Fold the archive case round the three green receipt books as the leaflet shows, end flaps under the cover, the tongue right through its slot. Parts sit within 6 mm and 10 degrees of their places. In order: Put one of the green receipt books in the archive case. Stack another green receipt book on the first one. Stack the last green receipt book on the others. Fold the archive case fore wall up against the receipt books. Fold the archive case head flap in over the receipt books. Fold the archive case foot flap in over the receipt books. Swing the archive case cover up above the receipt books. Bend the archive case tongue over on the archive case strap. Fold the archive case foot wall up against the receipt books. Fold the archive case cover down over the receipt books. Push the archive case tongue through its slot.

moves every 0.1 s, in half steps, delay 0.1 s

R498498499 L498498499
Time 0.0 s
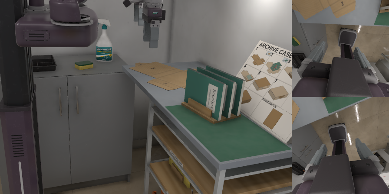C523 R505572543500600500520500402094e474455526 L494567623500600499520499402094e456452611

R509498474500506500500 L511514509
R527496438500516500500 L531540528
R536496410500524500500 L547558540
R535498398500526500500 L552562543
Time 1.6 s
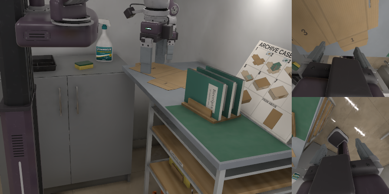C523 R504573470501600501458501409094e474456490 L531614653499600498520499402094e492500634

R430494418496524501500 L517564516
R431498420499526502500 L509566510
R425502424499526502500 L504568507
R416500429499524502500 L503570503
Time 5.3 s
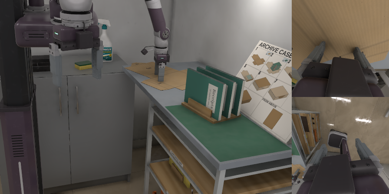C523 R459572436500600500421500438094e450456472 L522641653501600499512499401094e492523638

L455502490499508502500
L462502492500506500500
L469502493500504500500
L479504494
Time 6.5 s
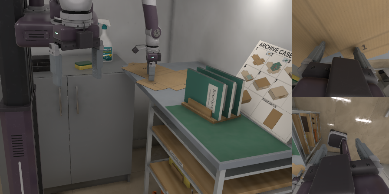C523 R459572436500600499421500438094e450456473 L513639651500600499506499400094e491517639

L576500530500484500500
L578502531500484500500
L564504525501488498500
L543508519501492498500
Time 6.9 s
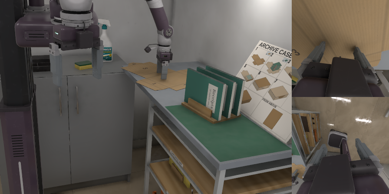C523 R459572436500600500421500438094e450456473 L528640657499600499517499401094e493525639

L522510510
L506510505
L496506501
L487504498
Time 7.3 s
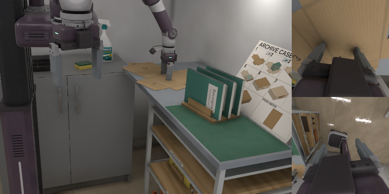C523 R459572436500600499421500438094e450456473 L533641659500600499519499402094e493531638

L473502493500504500500
L461502489500508500500
L454502486500510500500
L452502485500510500500
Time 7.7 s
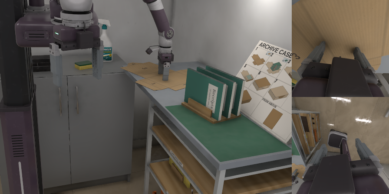C523 R459572436500600499421499438094e450456472 L528641658501600499516499401094e493528639

L452500485501510502500
L454500486499508502500
L458500485500508500500
L461502487500508500500
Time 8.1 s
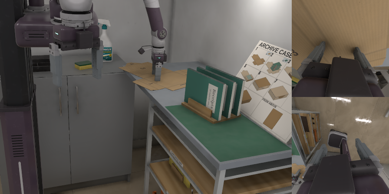C523 R459572436500600499421499438094e450456472 L518641654500600499509499400094e491522639

L469502488500506500500
L481504493500504500500
L489504497
hold
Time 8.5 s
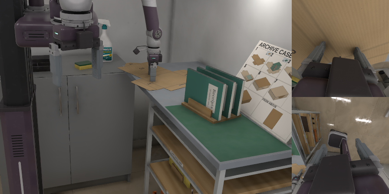C523 R459572436500600500421500438094e450456473 L514641652501600499505499400094e490520640

hold
hold
L482502495500504500500
L467502489500508500500
L463502486500508500500
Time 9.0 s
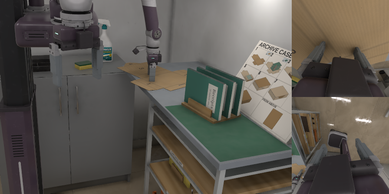C523 R459572436500600500421500438094e450456472 L512641652501600499504499400094e490519640

L465502487500508500500
L472502491500506500500
L482500497500504500500
L491484498
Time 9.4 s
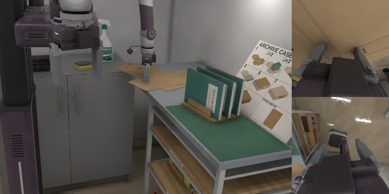C523 R459572436500600500421500438094e450456472 L506641649501600499499499400094e489517640

L496468501
L501472502
hold
hold
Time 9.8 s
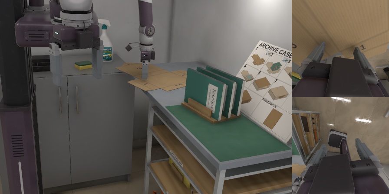C523 R459572436500600499421499438094e450456473 L505637649501600499498499400094e488513640

hold
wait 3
L500500500
hold
hold
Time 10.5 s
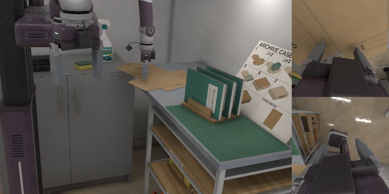C523 R459572436500600499421500438094e450456473 L505637649500600499498499400094e488513640

hold
L511460474498508499495
L522420448496518495491
L523408435496524493500
L520414434496526493495
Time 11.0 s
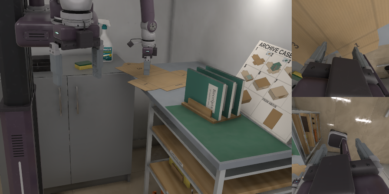C523 R459572437500600499421499438094e450456473 L508629644502600498492498400085e489505635

L522416433494526493500
L526414434493526492496
L526414434493526492500
L524416432492528494495
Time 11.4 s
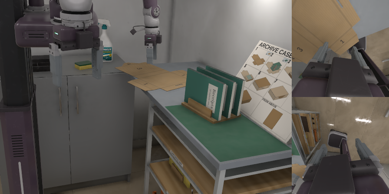C523 R459572436500600499421499438094e450456473 L513611630508600495473497404076e485489624

L522412433492528494500
L521408436493526492496
Re501500502 L522414433493526492500e470440461
L525422428493528492495
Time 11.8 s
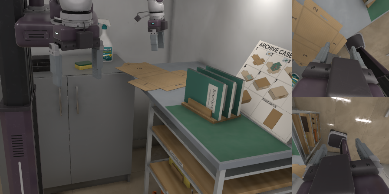C523 R459572436500600499421499438094e450456473 L518592616512599489455496411067e479474614

L526430417493528492500
L525438407494528493496
L529452402492528494500
L535462398491526492495
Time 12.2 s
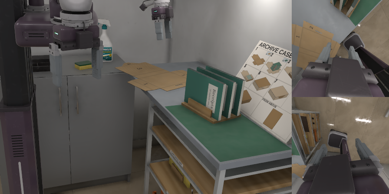C523 R459572436500600500421499438094e450456473 L523578599515598483438496422058e474466605

L535470392493526492500
L534470388493528492496
L534468390493528492500
L536468389493526492495
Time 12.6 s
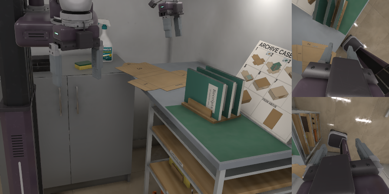C523 R459572436500600499421499438094e450456473 L531571576516596477424497435049e474465595

L536470396494520493500
L534472409494514495500
L519482444494508495500
L506492479
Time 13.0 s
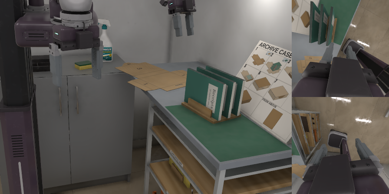C523 R459572436500600499421500438094e450456473 L539565554516595472415499448044e476468586

hold
hold
L499498502500500500500
hold
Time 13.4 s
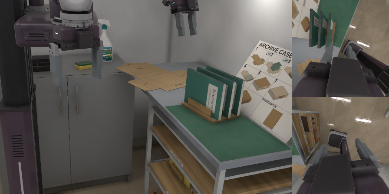C523 R459572436500600499421500438094e450456473 L540564551517594470414499449044e476468585

hold
B501500500
B509497500
B523493500
